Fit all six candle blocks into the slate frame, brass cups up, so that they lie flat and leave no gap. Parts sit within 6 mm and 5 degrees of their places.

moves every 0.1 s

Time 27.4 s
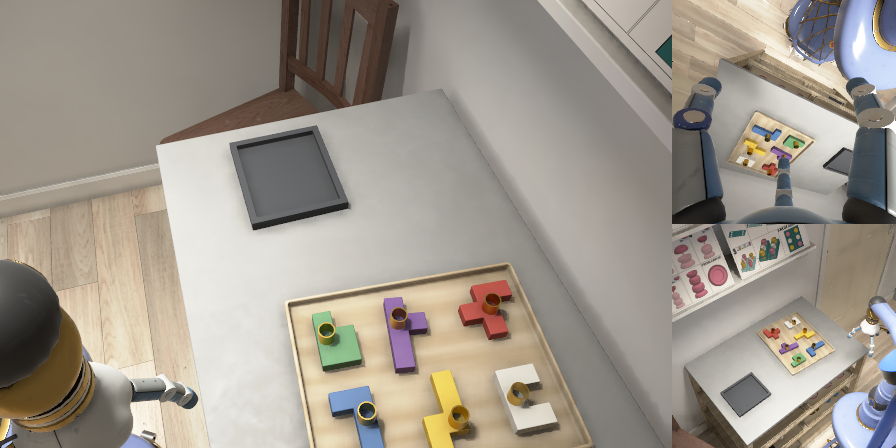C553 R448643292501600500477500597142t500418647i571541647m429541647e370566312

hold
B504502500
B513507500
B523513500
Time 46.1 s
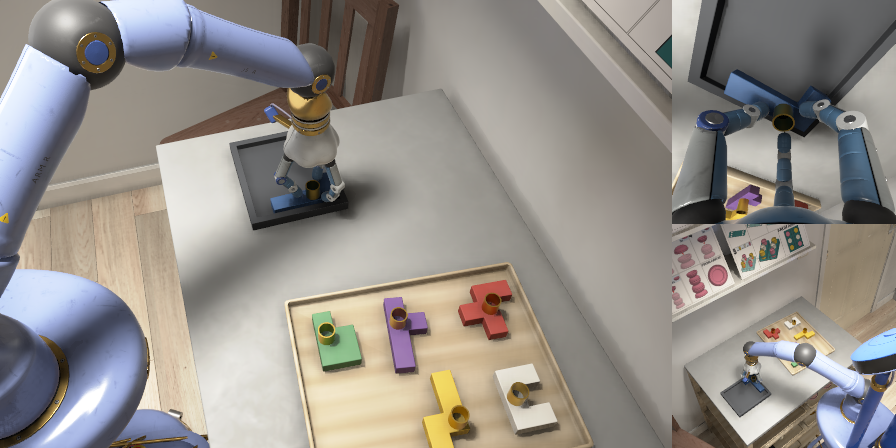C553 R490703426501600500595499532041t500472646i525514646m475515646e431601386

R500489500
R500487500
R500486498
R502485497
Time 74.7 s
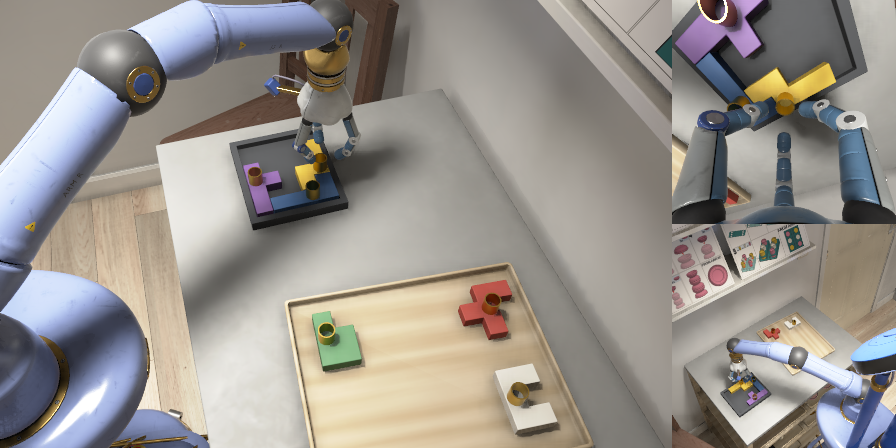C553 R494695442497600498572504570041t500471647i525514646m475514646e438613389

R516483482500500499500
R521488477
R524492474500501499500
R527493471500501498500
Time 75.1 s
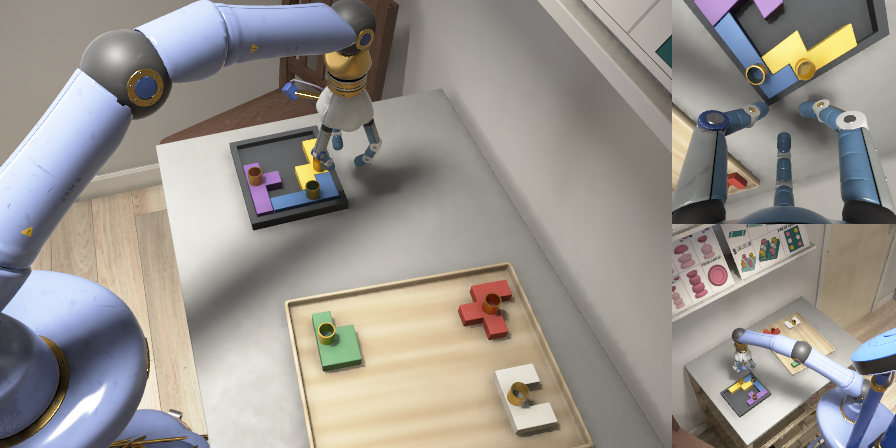C553 R504690431499600498572502569041t500471647i525514646m475514646e441610384

R528494469501501498500
R529496467501500498500
R530497466500500497500
R531497466500501496500
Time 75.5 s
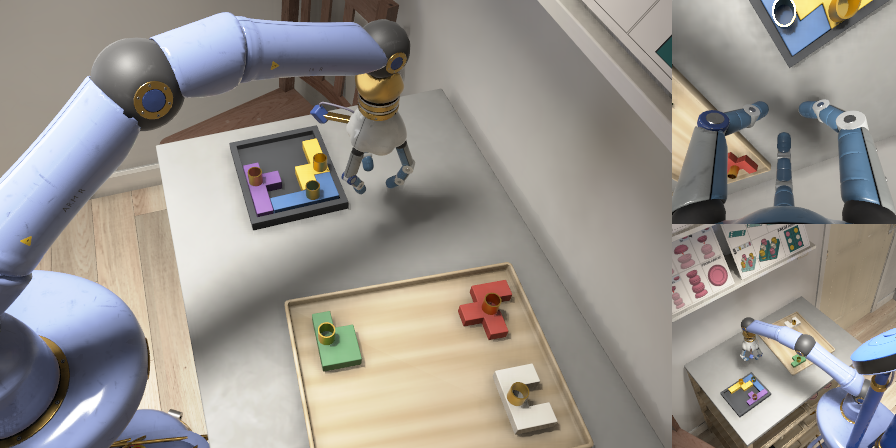C553 R516689417502600499573499569041t500471647i525514646m475514646e446607378

R531498466501501497500
R532499465501501497500e512501487
R532500464501501496500
R531500466501501496500
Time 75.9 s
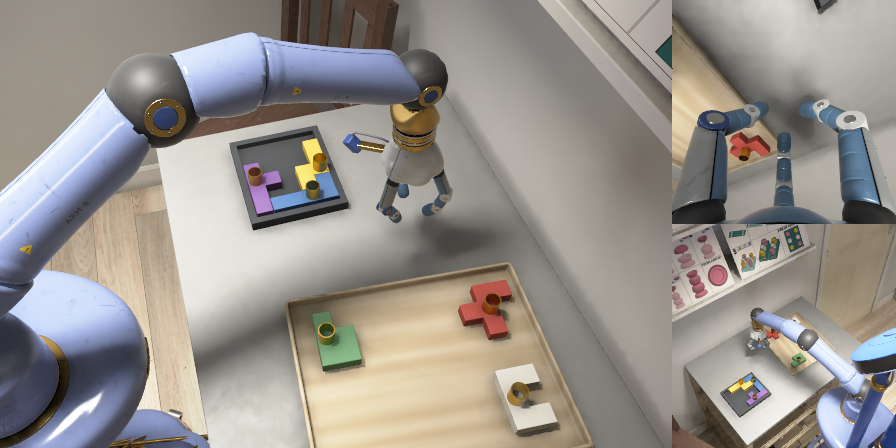C553 R530688402507600501573494568041t500471647i525514646m475514646e452607371

R532501465501501497500
R532502466501501497500
R530502466501501496500
R528502468
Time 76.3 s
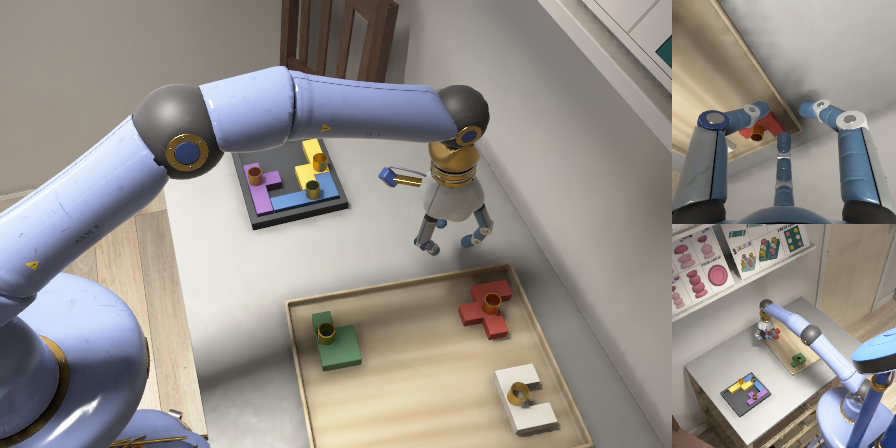C553 R543689387512599502574490567041t500471647i525514646m475514646e459611364

R528504468501500497500
R527506471501500497500
R525508473500501497500
R522512477500501498500
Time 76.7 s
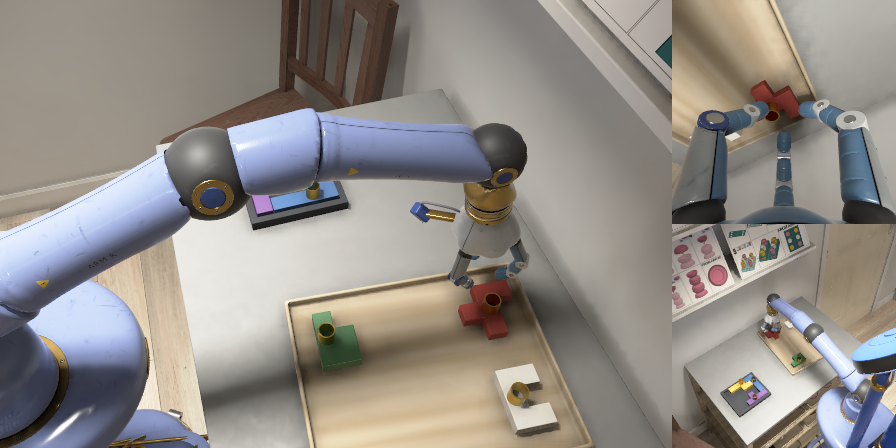C553 R553691376514599503574488566041t500471647i525514646m475514646e466619356

R519515480501501498500
R512518487
R506521493
R503520498
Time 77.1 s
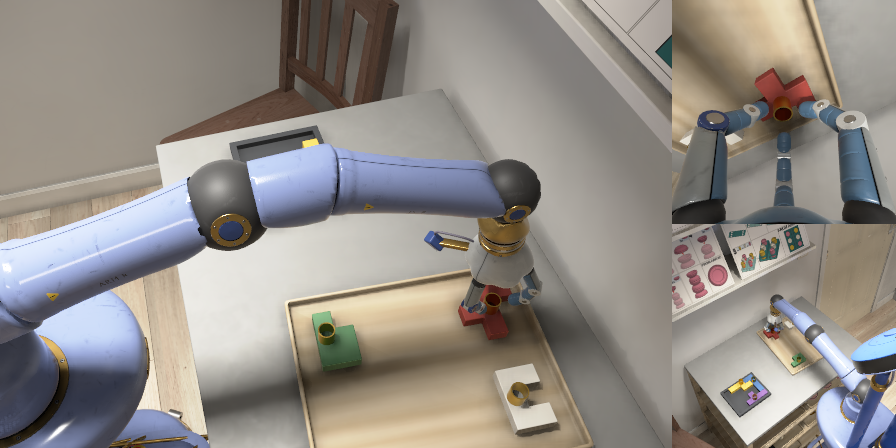C553 R559700369516599503574486566041t500471647i525514646m475514646e470627352

R501516500
R500511500
R500507500
R500503500
